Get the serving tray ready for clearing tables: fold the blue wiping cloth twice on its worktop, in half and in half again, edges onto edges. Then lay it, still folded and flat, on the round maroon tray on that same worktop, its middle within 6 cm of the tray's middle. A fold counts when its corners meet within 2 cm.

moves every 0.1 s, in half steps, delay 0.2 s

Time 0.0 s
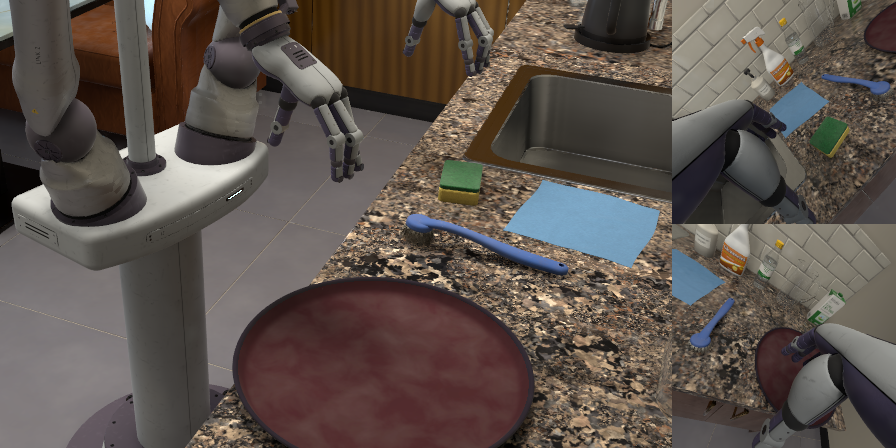C530 R495623512500600500581500441106t516488636i528615637m505616638r482616634 L547622602500600500420500559106t516512636i528385637m506384638r482384634

hold
Lm500501500
Lm500519500r501510502
Lm500542495r504541499
Lm500565476r506569479
Li500501500m500560461r505570459
Lr503543463
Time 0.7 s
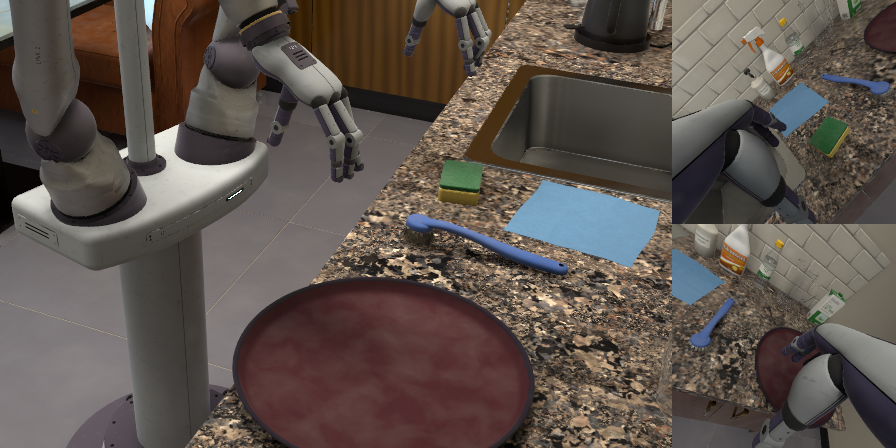C530 R495623512500600500581500441106t516488636i528615637m506616638r482616634 L547622602500600500420500559097t516512636i528385637m505414636r485409636

hold
Lr500505490
Lr500503491
Rm500498500
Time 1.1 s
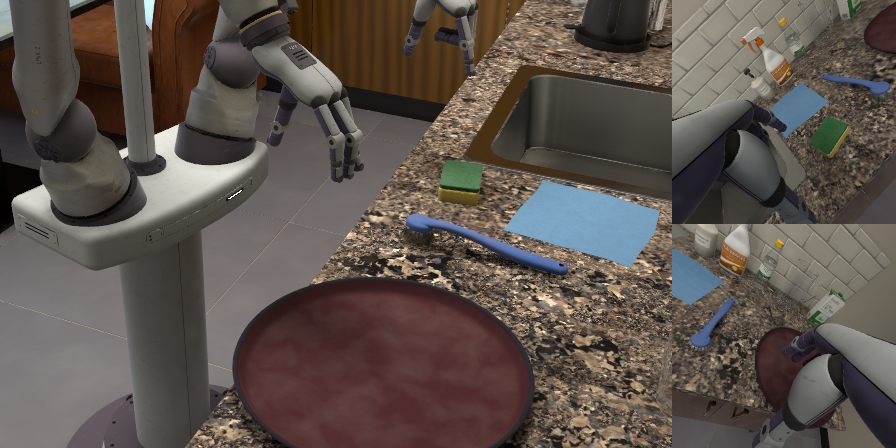C530 R495623512500600500581500441106t516488636i528615637m506616638r482616634 L547622602500600500420500559072t517512636i528386637m506463600r489466596

Rm500480500r501490502
Rm500458495r504459498
Rm500436476r506431479
Rm500441461r505431459
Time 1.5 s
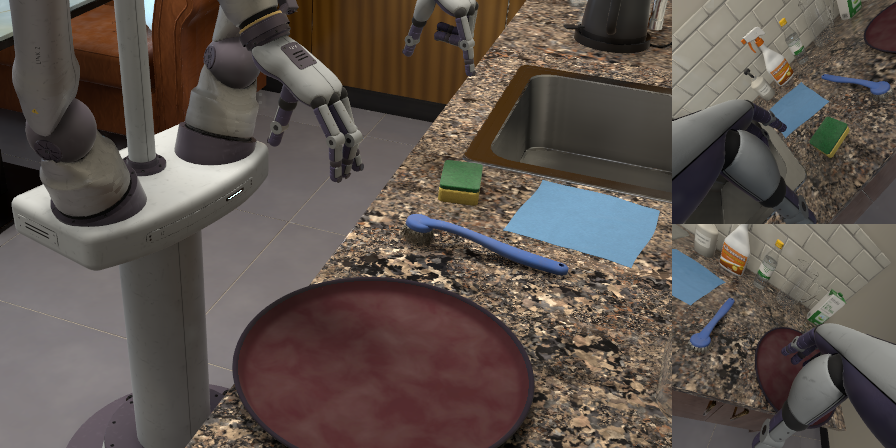C530 R495623512500600500581500441105t516488636i528615637m506605638r483610635 L547622602500600500420500559072t517512636i528386637m506463599r489469588

Rr503458464
Rr501482473
Rm500496494r500494486
Ri500499500 Li500501500
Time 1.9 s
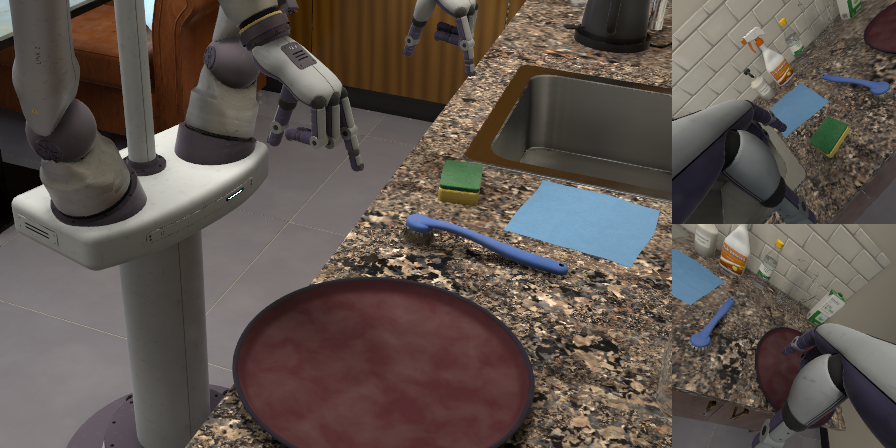C530 R495623512500600500581500441072t517488636i528615637m505539602r489535599 L547622602500600500420500559072t517512636i528386637m505463599r489469588

R509502503t500506501i499494501 L506502497t500494501i499509501
R522506509502500498500t500511501i499488501 L513506494500498500500t500489501i499515501
R545514517503502495500t500512501i499486501 L527514490498494502500t500488501i499514501
R569520526505504495500t500512500i499489500 L542520484498492502500t500488500i499512500
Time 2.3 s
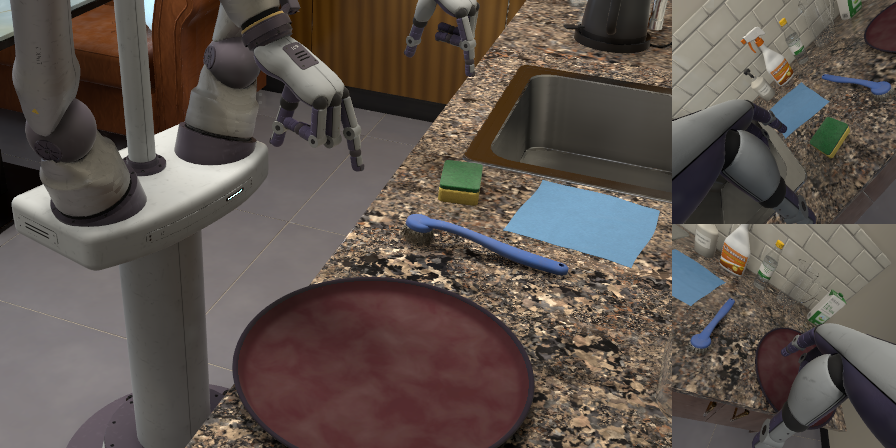C530 R496623513500600501581500441066t517491636i528611638m506536599r489531588 L548622601500600500419500559066t517509636i528391638m505463599r489469588

R588526533505504493500t500511500i499490500 L555528478498492502500t500489500i499511500
R594528536505504491500t500512500i499490500 L559528475496490501500t500488500i499510500
R601530537507504491500t500512500i499490500 L563530474496488501500t500488500i499511500
R601528537507504491500t500511500i499490500 L563530474496488501500t500489500i499511500
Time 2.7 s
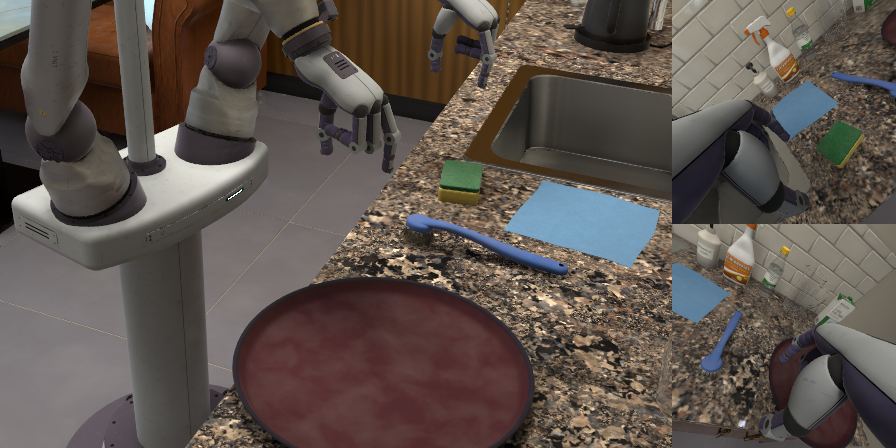C530 R512628519504600504579499439044t517506637i527596639m505536599r489531588 L557627597498600498416499555042t517494637i526408638m505463599r489469588

R601528537507504491500t500510500i499489500 L563530474496490501500t500490500i500505500
R599528540507504491500t500502499i500495499m500500499 L563530476498490502500t500501500i500502500
R599530538507504491500t501514498i499484497m500498496r500499496 L561530475498490502500t500492499i499511498m500501497r500501498
R601530537506504489500t500501500i500498500m500500501r500499500 L563530474496490501500t500500499i500502500m500500499r500501500
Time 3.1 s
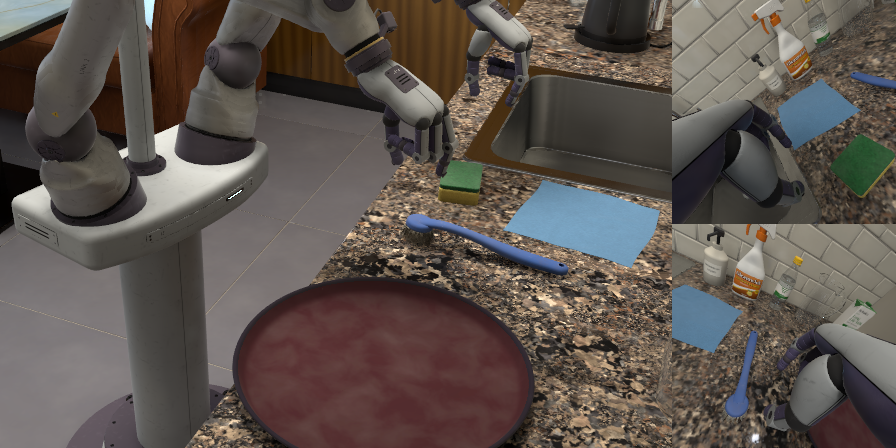C530 R534634528510599509577498437024t517519637i525583639m506536599r489531588 L571634592497600495412499547024t517481637i525418639m505463599r489469588

R599528538506504489500t500498500m500500501r500500501 L561528475496488501500t500496500
R599530538507504491500t499497501m500501502 L563530474498488500500m500500501r500500501
R596532536507504491500 L561534475498490500500
R596536532506504489500 L561536475496490501500
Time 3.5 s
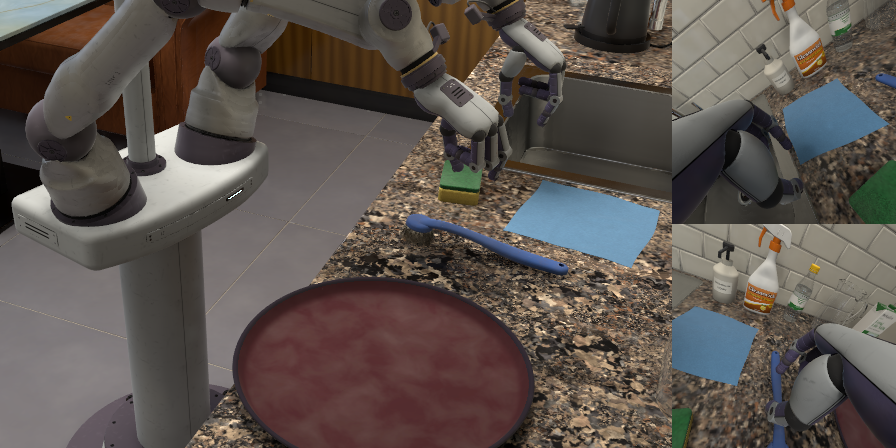C530 R556641536517598514575497434020t517521636i525579638m505536598r489530588 L584640586495600493408498540021t517479636i525421638m505463598r489470588

R582546522505504491500 L555546476496490501500
R564560507 L547560479
R542556494 L534558483
R525546490 L523544489
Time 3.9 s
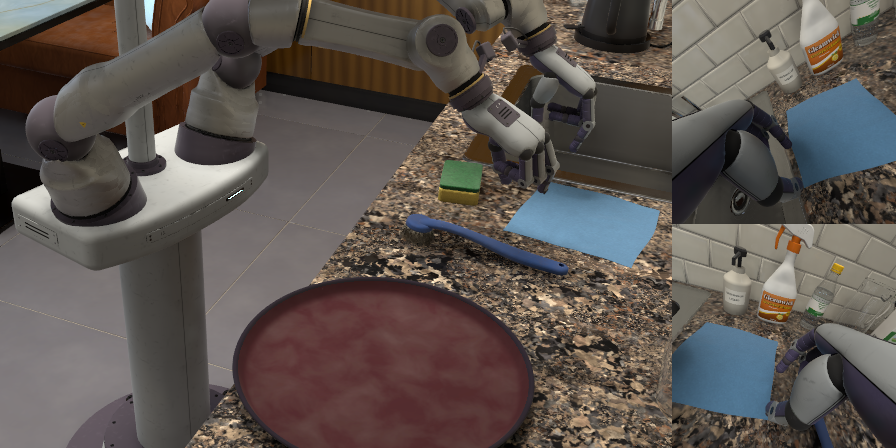C530 R575650543523596518573495432019t516522637i525580638m506536598r489531588 L597649581494599491406498533020t517478637i525420638m505464598r489470588

R511524494 L511522492
R506510497
L500500500
hold
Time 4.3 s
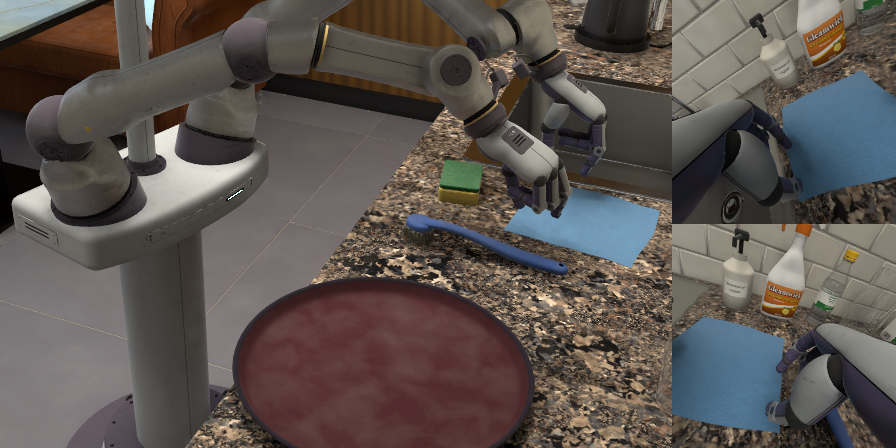C530 R580658541523596518573495432019t516522637i525580638m506536598r489531588 L601658578495599491406498533020t517478637i525420638m505464598r489470588

hold
R500502500 L500504498
R498508502498496502500 L497510496500502502500
R498514502497494505500 L497516492
R498518502497492505500 L497520490502502502500
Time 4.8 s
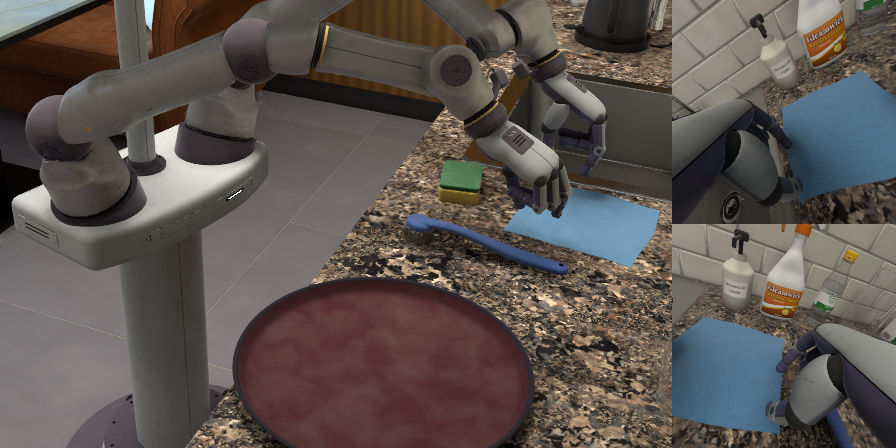C530 R580658541523596518573495432019t516522637i525580638m505536598r489531588 L601658578495599491406498533020t517478637i525420638m506464598r489470588

R498522502 L497526490
R500524502 L499526496
R500522500500498500500 L500522500
R500520500 L500520500
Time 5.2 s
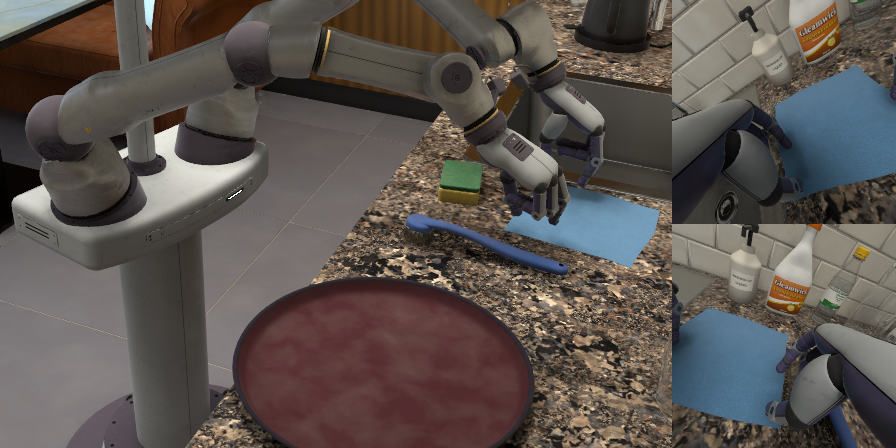C530 R579662542520597517576496435019t516522637i525580638m505536598r489531588 L600662576493599492406497535020t517478637i525420638m505464598r489470588

R500514500 L500514498
hold
Li500499500
hold
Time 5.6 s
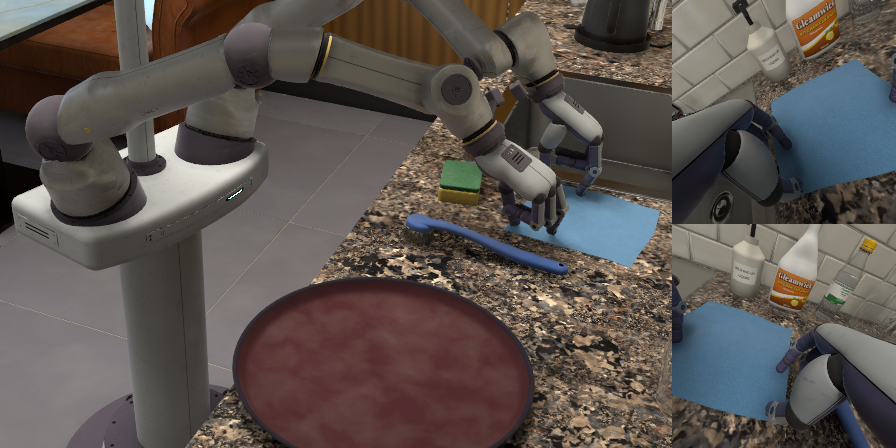C530 R579666542520597517577495436019t516522637i525580638m505536598r489531588 L600666576494599492406497535020t517478637i525421638m505464598r489470588

hold
R498504500500500502500 L496506501i500498500
R494506501501500504500 L490508501
R486508502501500508500t500499500 L482510503
R478510503502500512500 L474510504
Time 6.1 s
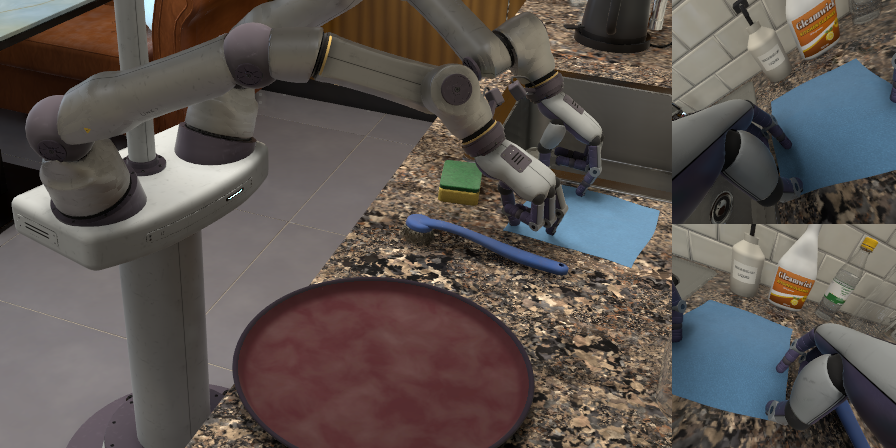C530 R579666542519597517577496436018t517524637i525580638m506536598r489531588 L600666576494599491406498535020t517478637i525420638m506464598r489470588

R478510503502500514500t498496500 L472512504t500498500
R484510502501500510500 L478512503t500495499i500506499m500501498r500500498
R490510501501500506500t497495501 L486514502t500491498i499510498m500502495r500502495
Rt499499500 Lt500491498i499511498m500502495
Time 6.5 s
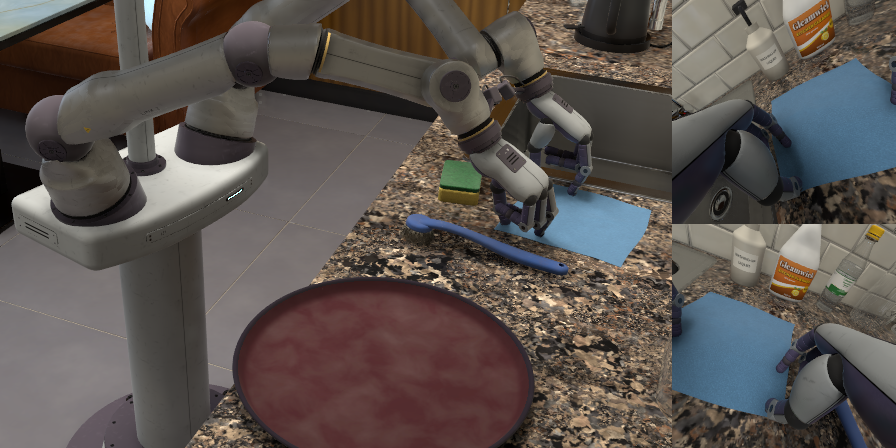C530 R575666542512598518577503436018t517523636i525581638m506536598r489531588 L596666577495599491406498535019t517476637i525418638m505464598r489470588

Lm500502495r500501495
Rt501502500i500498500 Lt500498500i500503500m500502495r500501495
Ri500497499 Lt500502501i500499501m500502495r500501495
Lt500503501i500498501m500502495r500501495
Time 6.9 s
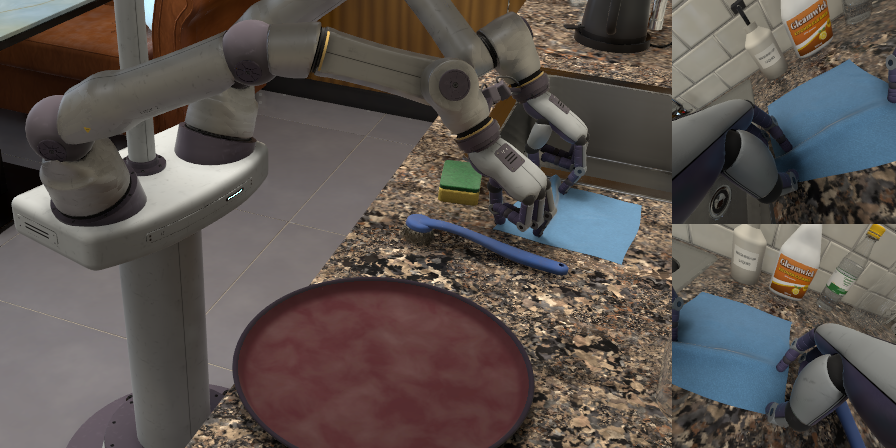C530 R574666542511598518577503436021t516521637i525582639m505536598r489531588 L595666577494599491406498535005t517467635i524427636m505466593r489471582

Ri500497499 Lm500500497r500500497
Rt499500500i500498500 Lt500503501m500499500r500499500
Li500497501m500498503r500499503
Ri500500501 Lt499503501m500499505r500499505
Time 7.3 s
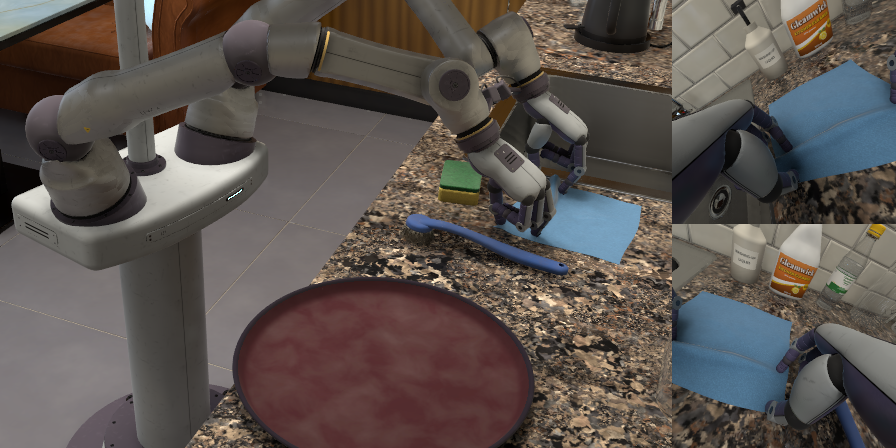C530 R574667542510598519577504436018t518523637i525579638m505536598r489531588 L595666577494599491406498535005t517468635i524427637m505468587r489472577

Rt499505500i500496500 Lt500498500i500502500m500499504r500499504
R498512502498500500500 L498514500500500500500t500491498i499509498m500501500r500499500
R498514502i500495500 Lt501484496i499516496m500501495r500501496
Rt499505500i499496500 Lr500501495
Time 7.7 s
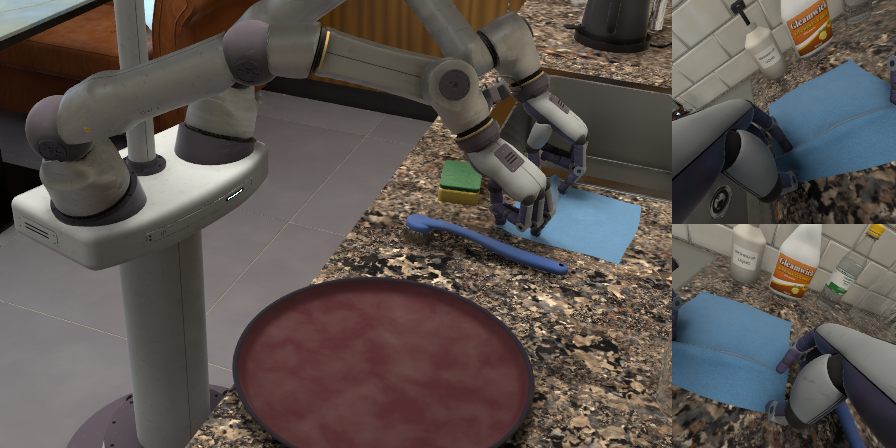C530 R574666542511598518576503436017t517524637i525578638m506536598r489531588 L595666577494599491406498535005t517468636i524427637m505466592r489471582

Rt499505500i499496500 Lt501488497i499510497m500501495r500501495
R502514500500500502500t499505500i499496500 Lt500493499i500505499m500501495r500501495
Rt499506499i499496500 Li500506498m500501495r500500495
Rt499507499i499496500 Lt500492498i499507498m500501495r500500495
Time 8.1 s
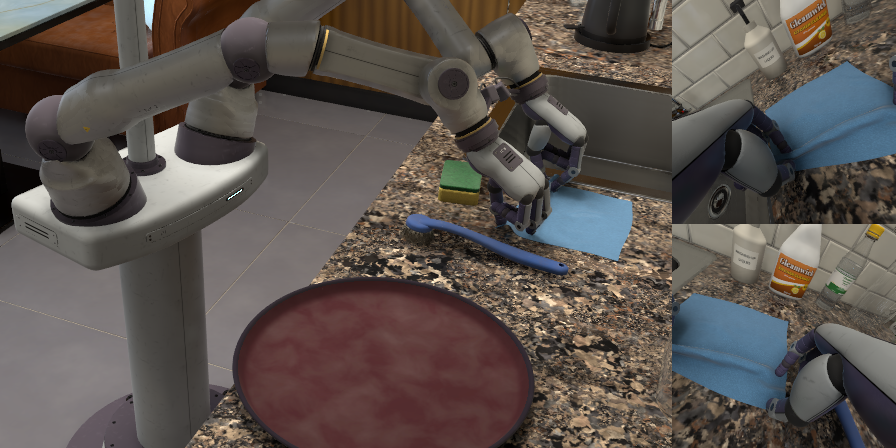C530 R573666543511598518576504436012t517526637i524572638m506536598r489531588 L594667577494599491406498535000t518456633i523441634m506467587r489472576

R502514500500500502500i499495500 L502510500502500502500t500491497i499508497m500501495
Li499509497
Rt499504500i499495500 Lt500490497m500500497
R498514502503500504500i500494500 L500512502500500502500
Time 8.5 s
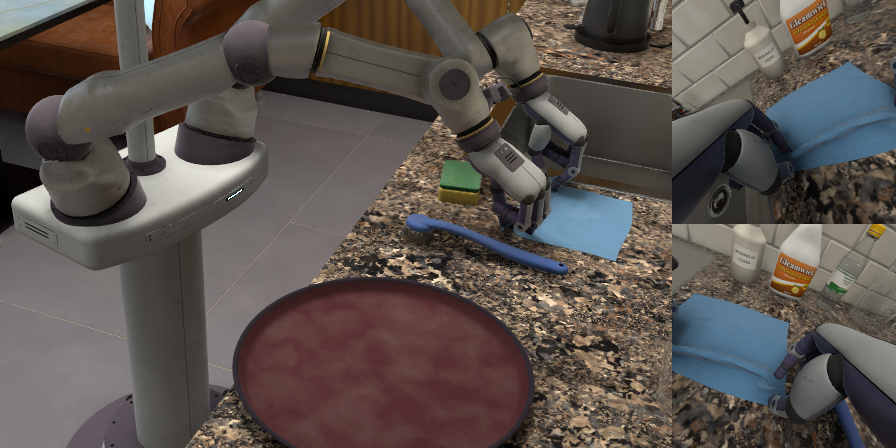C530 R574666542510598518576504436004t517532637i524568638m506536598r489531588 L594667577494599491406497535000t518455633i523440635m506468581r489472571

Rt500503500 Lt500489497i499510496
Rt500504500i499493499 L500512502502500502500
Rt500504500i499493499 Lm500500499
R498514502501500504500t500504500 Lt500489496i499511496
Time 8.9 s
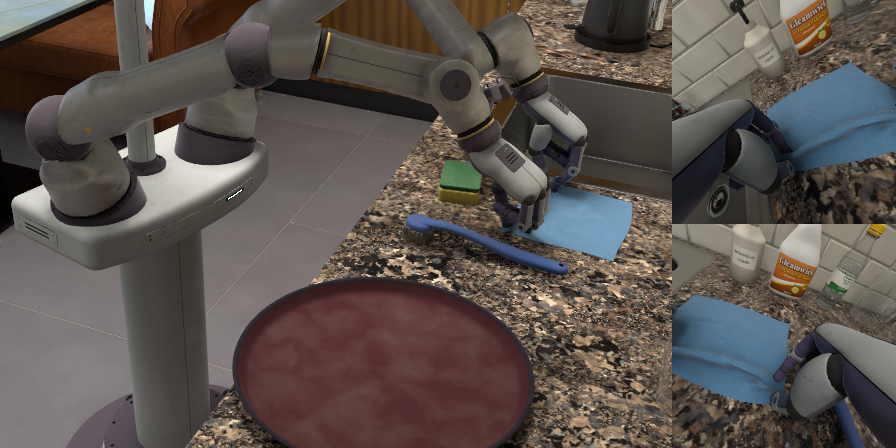C530 R574666542510598519576505436000t516535637i524564639m506536599r489531588 L594667577494599491406497535000t518455634i523440635m506468580r489472571

Rt500504500i500495500
R500514502t500504500i500496500
Rt500505500i500496500 Lt500488496i499511495
Rt500506500i500495499
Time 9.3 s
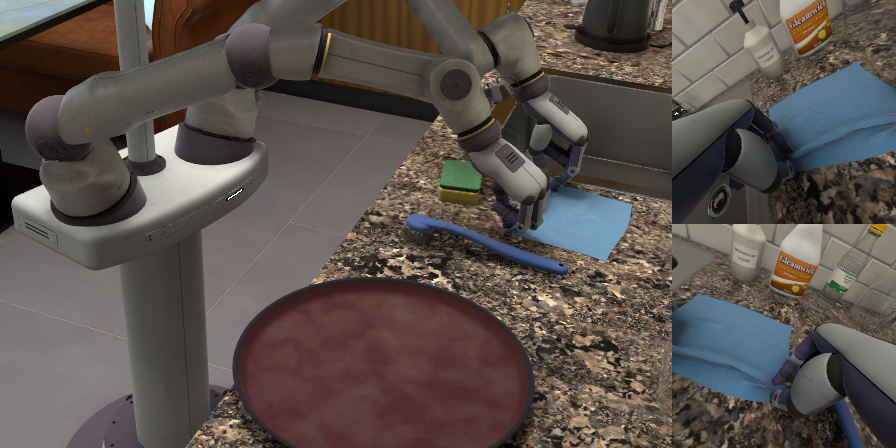C530 R574666542509598519576506435000t517538637i523557638m506537599r489531588 L594666577494599491406497535000t518455634i523441635m505468579r489472571

Rt499507500 Li499512495
Rt499508499
Rt499509499
R502510502i500499500 L500508500t500487496
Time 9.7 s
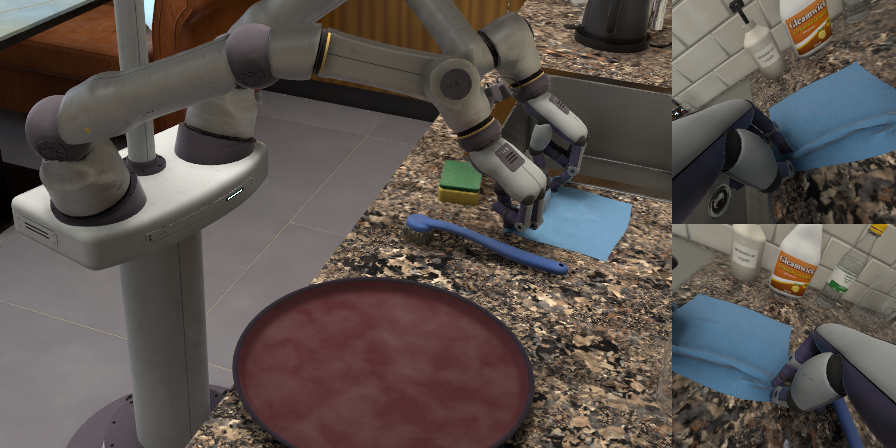C530 R573666542509598519576506435000t517539638i523554638m505537599r489531588 L594666577494599491406497535000t518455634i523441636m506468579r489472571

R502500502498500498500t500513496i499491497m500498497r500499498 L500496500
R504480501497500494500t501521492i499483492m500498495r500498495 L502478500500500500500
R504456501497500490500t501526490i498477489 L502456498i499513494
R504448499497500490500t501520493i499484493m500498495r500499495 L502448498500500498500i499514494
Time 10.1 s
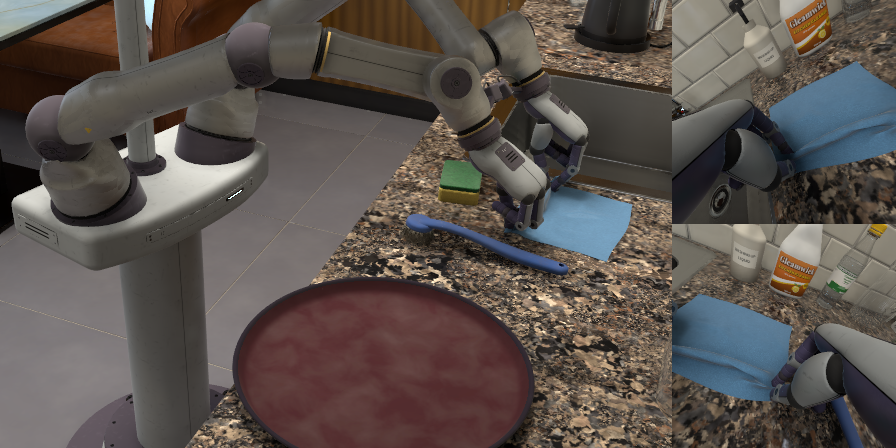C530 R573666542509598519576505436000t517541639i523555638m506537599r489530587 L594666577493599492406496535000t518455635i523440636m505468580r489472571

R502460500497500494500t500515496i499489496m500498495r500499495 L501458496500500498500
R500478500499500496500r500499495 L502478498
R500490500m500498495r500499495 L500492500t501487495
Rt500515495m500498495r500499495 L500498500
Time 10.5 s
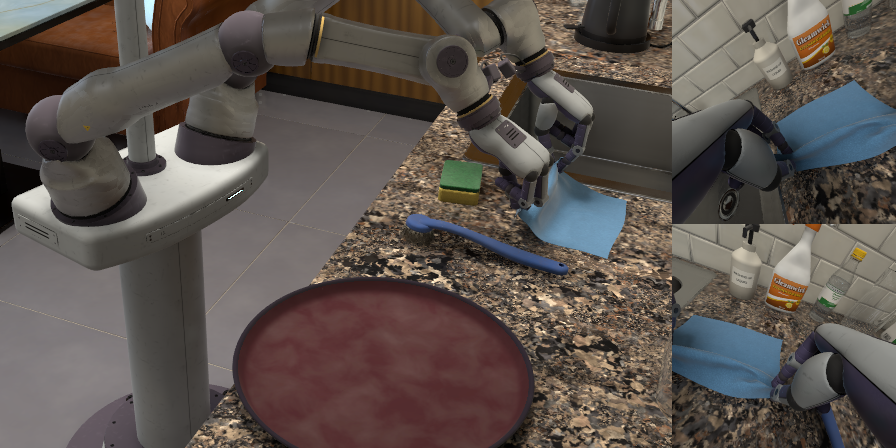C530 R574657542515598517576499435000t517541638i523554638m505537597r489529581 L595656577494599491406498535000t518455635i523440636m506468580r489472571

Rm500498495r500499495
Rm500498495r500500495
Rm500498495r500500496
R498494500m500498495r500501497 L498496500
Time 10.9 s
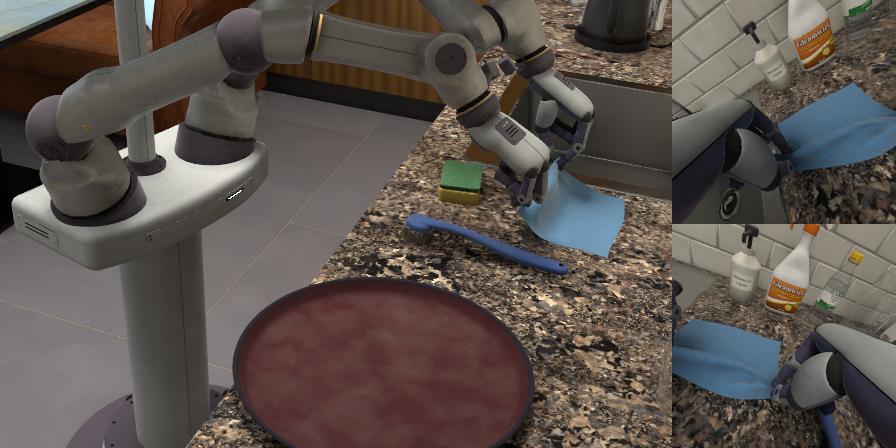C530 R574656542516597517576499436000t517541638i523554638m505536595r489527574 L595656577494599491406498535000t518455635i523440636m505468580r489472571

R492482501m500498495 L492488501
R483460507m500498495 L482472505
R475438510m500498495 L473454508
R468424515m500498495 L465442511
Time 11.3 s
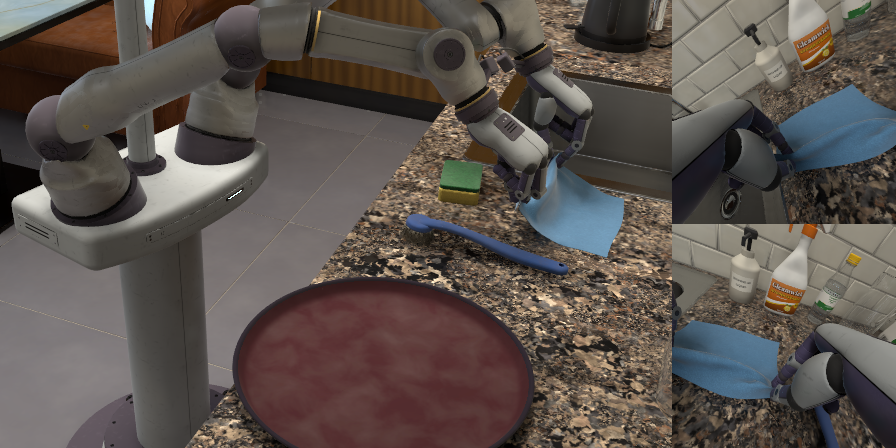C530 R573653543515597517576499435000t517540638i523554638m506535593r489528571 L594654577494599491406498535000t518455635i523440636m506468580r489472571

R460420518500500502500m500498495 L460436514
R457424521501500504500m500498495 L456436519500500500500
R453428525501500506500t500516495i499488495m500498495 L453432525
R463442522501500506500m500499495 L463444522
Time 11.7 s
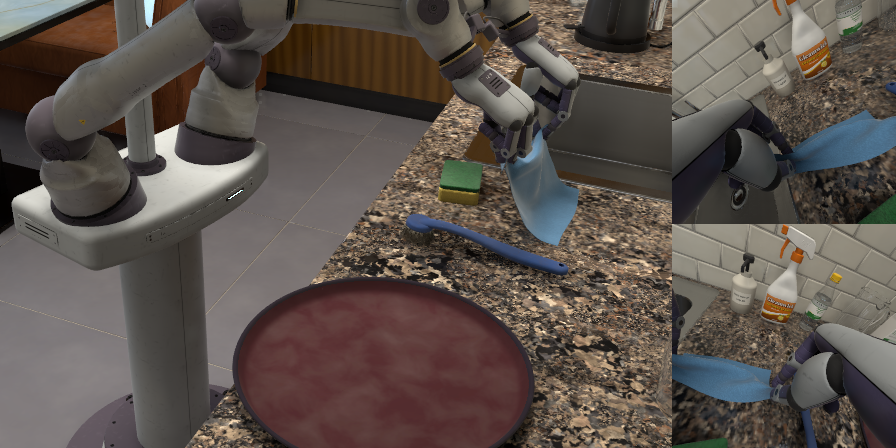C530 R566637546515597517576499435000t517540638i523554638m505534591r489528571 L586641579495599491406498535000t518455635i523440636m506468580r489472571

R480462513m500499495 L478462513
R504492497500500500500m500499495 L504492497
R526520484499498496500t500515495i499489495m500499495 L528518484
R541538476499500492500m500499495 L543538475
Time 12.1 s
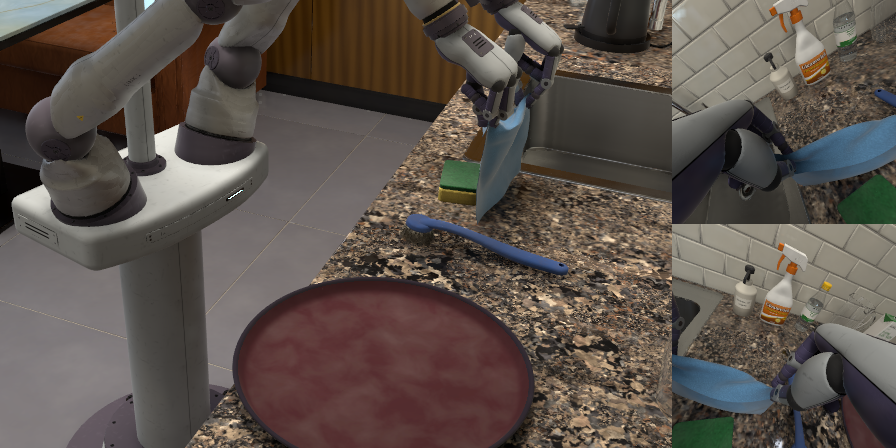C530 R560626549513598517576501435000t517541638i523554638m506534589r489528571 L579631583495599491406498535000t518455635i523440636m505468580r489472571

R543540473498500488500m500499495 L544540473
R543540473496500486500t501515495i499487495m500499495 L544540473
R543544473496500484500m500499495 L544542473
R541544476496500486500t501517495i499485494m500499495 L543544475
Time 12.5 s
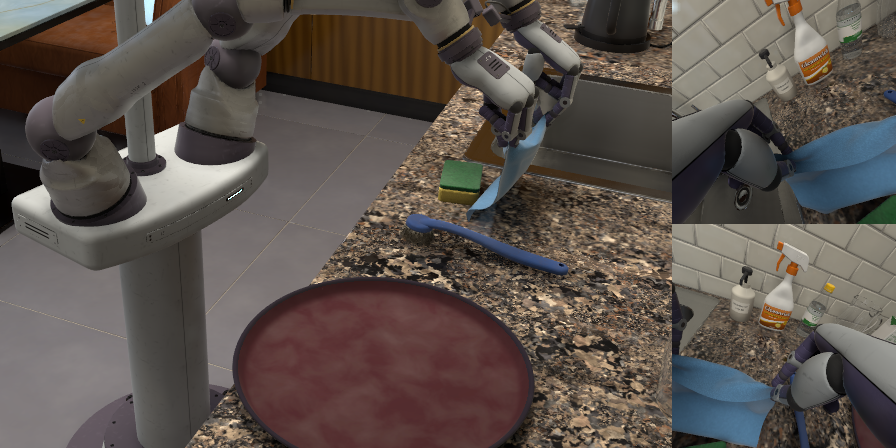C530 R568634544519597516577496436000t517541638i523555638m505533586r489528571 L588638578494599491406498535000t518455635i523440636m505468580r489472571

R539546476499500490500t501520494i498484493m500499495 L541546478
R537550478499500492500t501518494i499486494m500499495 L539550478
R535550479t501514496i499489496r500500499 L535550477
R532546481497502496500 L532544481
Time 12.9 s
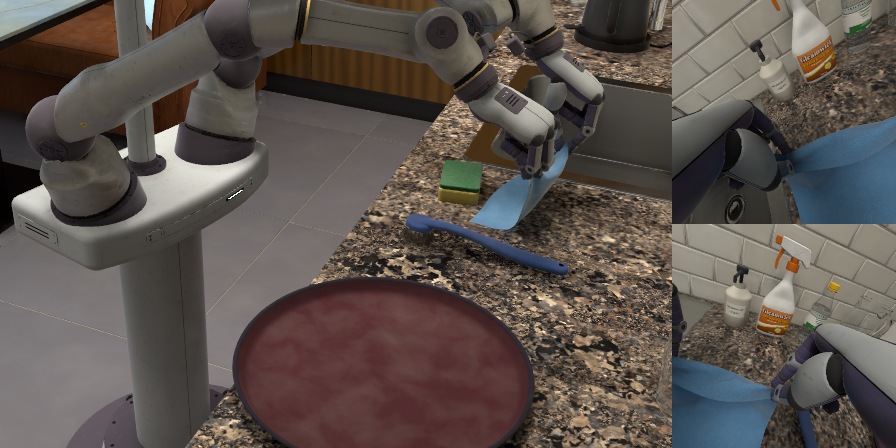C530 R577644539527595514576488436000t517541638i523554638m506533583r489528571 L597648573494599491406498535000t518455635i523440636m506468580r489472571

R524534486497502496500 L524534486
R515518492499500496500 L515520492
hold
hold
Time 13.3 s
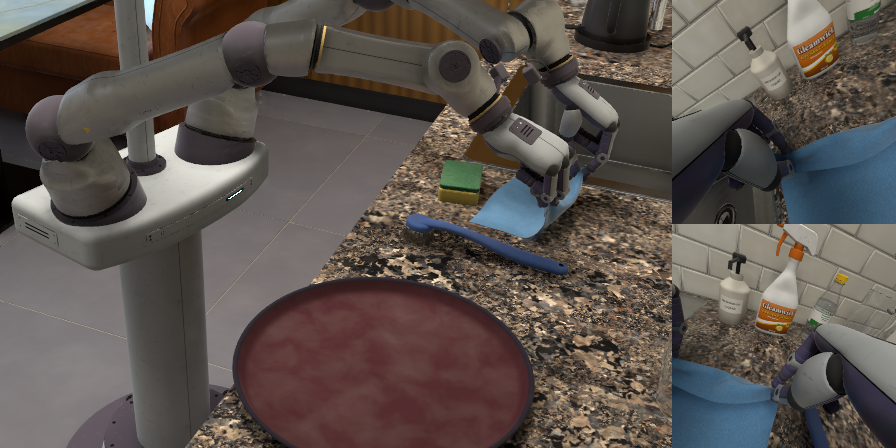C530 R583652536529595513575485436000t517541638i523554638m506532582r489528570 L603657569494599491406498535000t518455635i523440636m506468580r489472571

R500500500
hold
R495500505500500502500 L496500503
R485502510501500504500 L489498508
R471502521501500510500 L480496517
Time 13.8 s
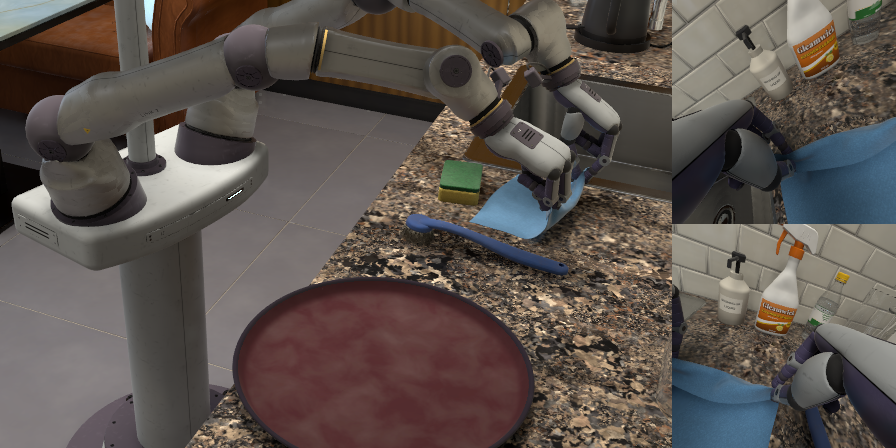C530 R583653535530595513575485436000t517541638i523554638m505532582r489528570 L604657569495599491406498535000t518455635i523440636m505468580r489472571

R454504531504500516500 L469494523
R445502539505500518500t501516495i499488495 L462494528
R441504541505500519500 L458492529
R447512538505500518500t501518494i499486494 L462500528
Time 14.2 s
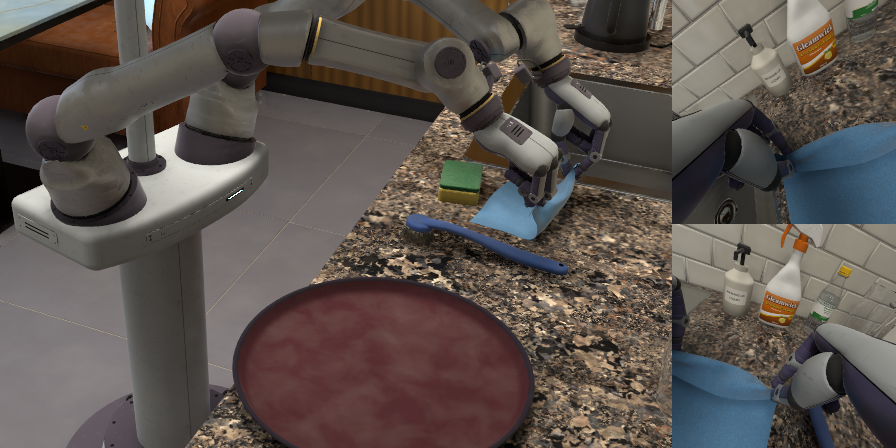C530 R577654540523596515576491436000t517541638i523554638m505532582r489528570 L600657572495599491406498535000t518455635i523440636m506468580r489472571

R457520527504500514500t502519493i499484493 L469510523
R470526517t501517494i499486494 L478520517
R481526511t501514496i499489496 L486522512
R491522505m500500496 L491518507
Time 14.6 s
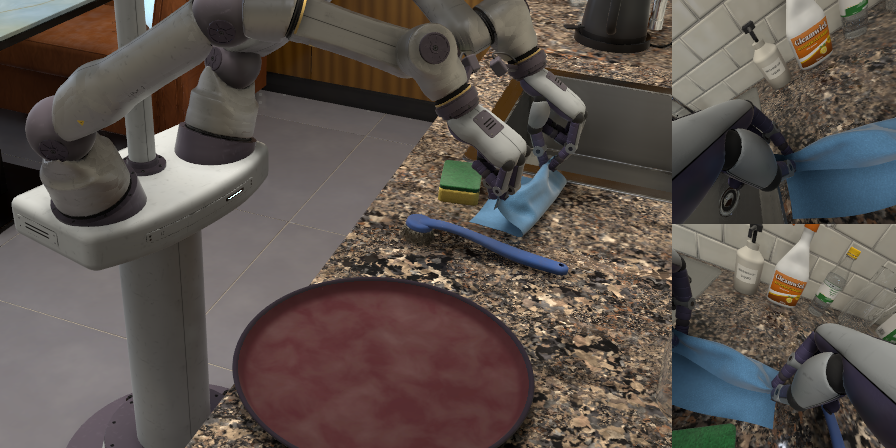C530 R565656547512598517576502435000t517541638i523554638m506532582r489528570 L591657578495599491406498535000t518455635i523440636m505468579r489472571

R496510503
R498502500
hold
hold
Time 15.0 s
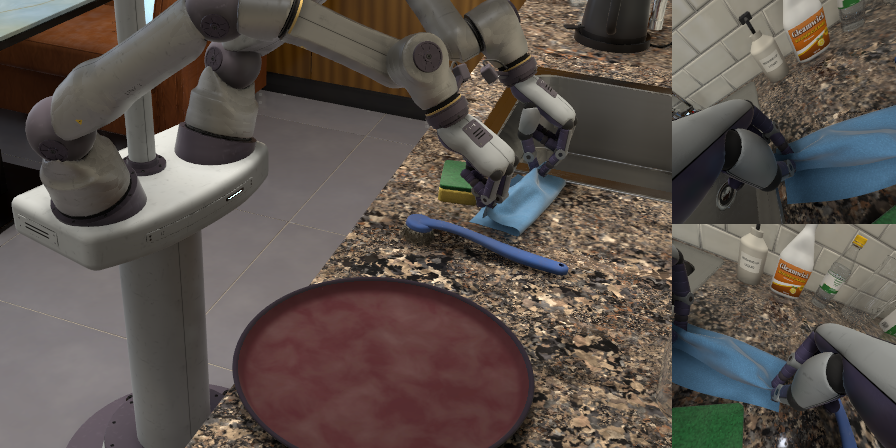C530 R562661549511598518576503435000t516541638i523554638m505532582r489528570 L589660580495599491406498535000t518455635i523440636m506468580r489472571

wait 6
R509496495 L502500498
R517490489 L504500497
R524486484 L508504497
R528484484 L509506495
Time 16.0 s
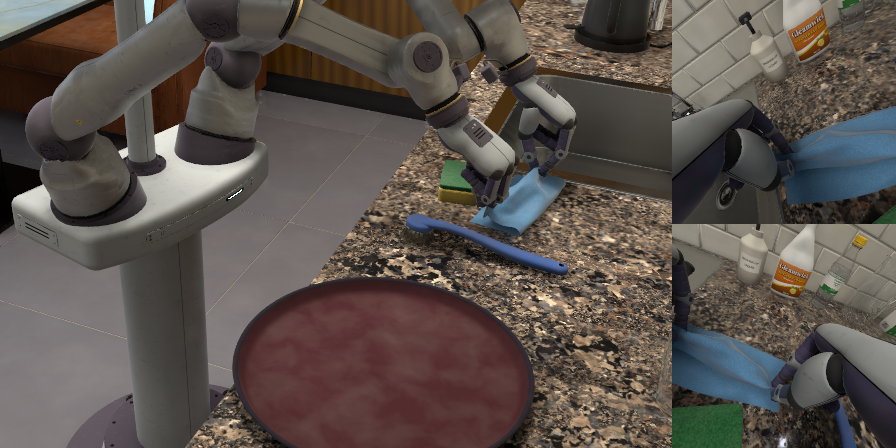C530 R563660548511598518576503436000t516541638i523554638m506532582r489528570 L589660579495599491406498535000t518455635i523440636m505468579r489472571

R523490489500500502500 L511514492
R515494494 L511518494
R512498496 L511522494
R508500499 L509518495
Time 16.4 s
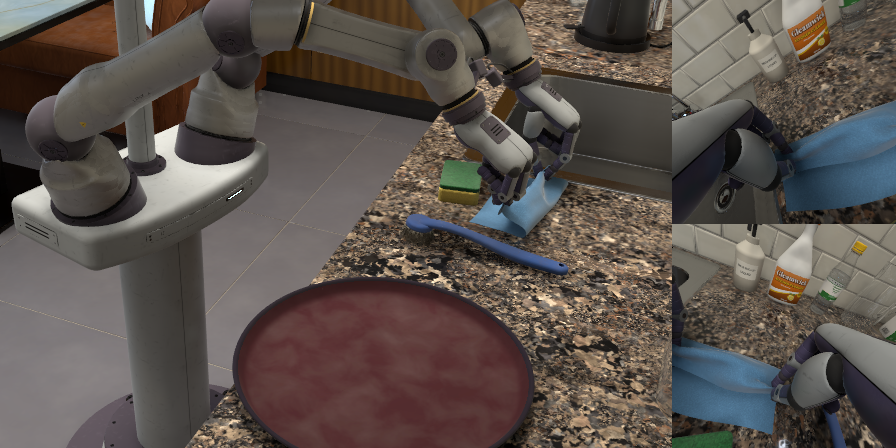C530 R568657545510598518576504436000t516541638i523554638m506532582r489528570 L591662578494599491406498535000t518455635i523440636m505468579r489472571

L506510497
R502500500
hold
hold
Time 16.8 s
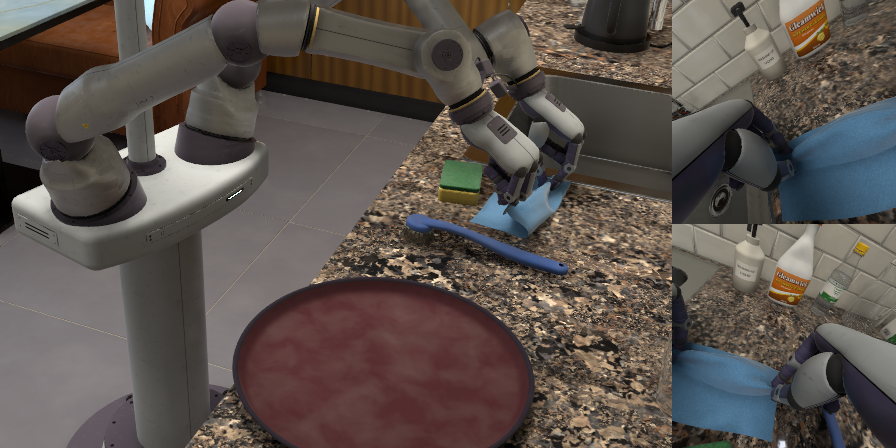C530 R570657545510598518576504436000t516541638i523554638m506532582r489528570 L593666577494599491406498535000t518455635i523440636m505468579r489472571

L498502500498500498500
L496504501497500496500t500496498i500505498m500500503r500500504
L494504501t499512501i501490501m500499508r500499510
L494502501t499524502i502479502m500498511r500497513
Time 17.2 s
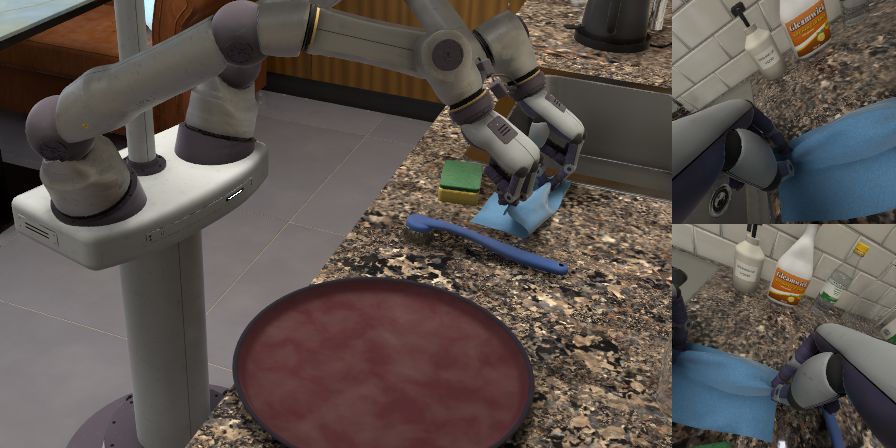C530 R570657545510598518576504436000t516541638i523554638m505532582r489528570 L593666577495599491406499535000t518455635i523440636m505468579r489472571

L494502503t498526502i502477502m500497515r500497511
L494502503t498524501i501486501m500497512r500498509
R498502500 L494504503t499517500
R496504501 L492504503t499512500
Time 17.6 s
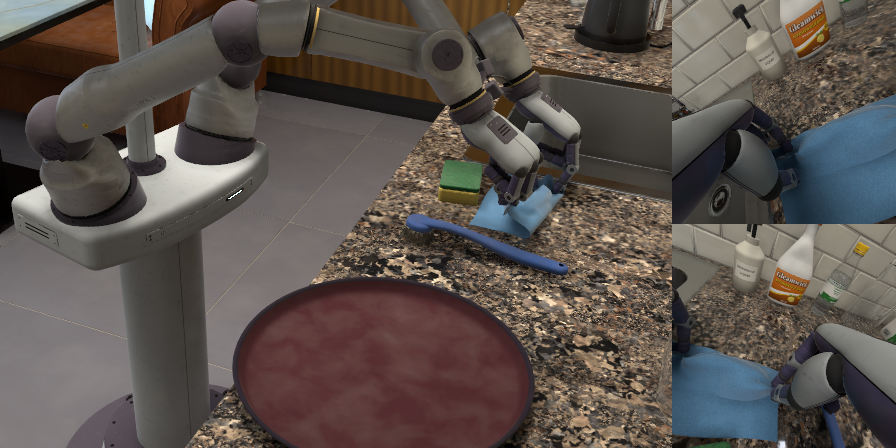C530 R570657545510598518576504436000t516541638i523554638m506532582r489528570 L592666577496599490406500535011t517471636i525423638m506466591r489470583

R496504501 L492504503
R494504503 L494504503t500503500
R494504503 L494504503t501493500i500504499r500500499
R494506503 L494504503t501484499i499511498m500501496r500501495
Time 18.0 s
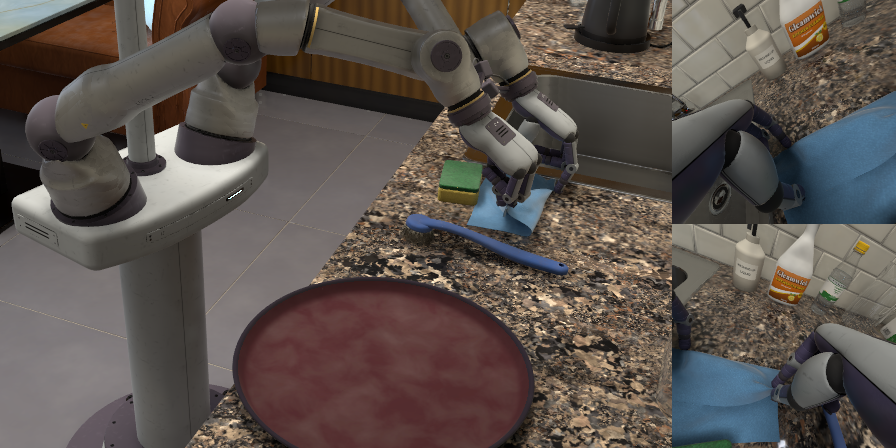C530 R570658545510598518576504436000t516541638i523554638m506532582r489528570 L590666578496599490406500535030t516487636i525418638m505464598r489469588

R494508503 L494504503t502477497i499518496m500502495
R494506503 L494504503t501478497i499516496m500502495r500501495
R494506503 L494502503t500488498i499508498m500502495r500501495
R494504503 L494500503t499498500i500500501m500502495r500501495
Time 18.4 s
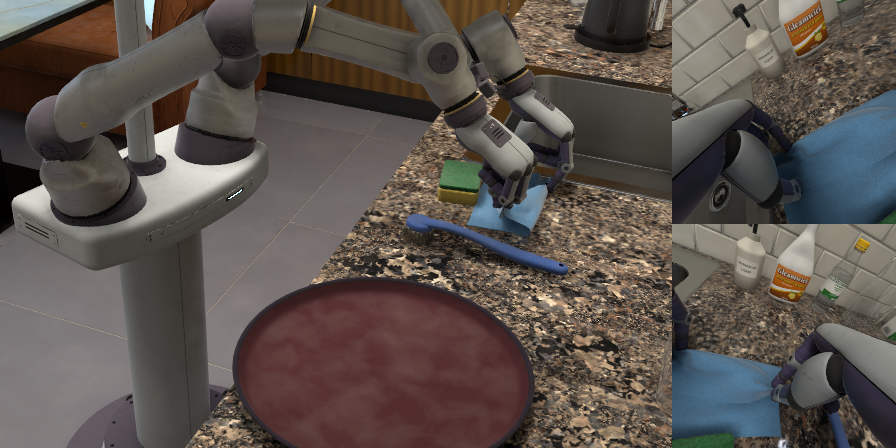C530 R568659546510598518576504436000t516541638i523554638m506532582r489528570 L589666579496599490406499535012t517475636i524428636m506465595r489470584

L494500503t499503502i500496503m500502495r500501495
R498502500 Lt499504502m500501495r500501495
L498502500i500497502m500501495r500501495
L498502500i500499501m500500497r500500498
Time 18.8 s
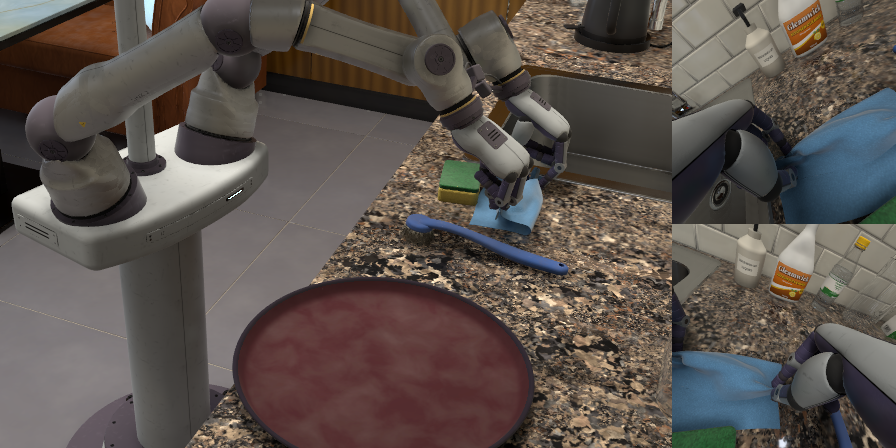C530 R567660546510598518576504436000t516541638i523554638m506532582r489528570 L588666579496599490406500535000t517464634i524434635m505467589r489471579

Lm500499501r500500502
Lt500503501m500499504r500499505
L500502500m500498506r500499506
L500496500i500499500m500499506r500499505
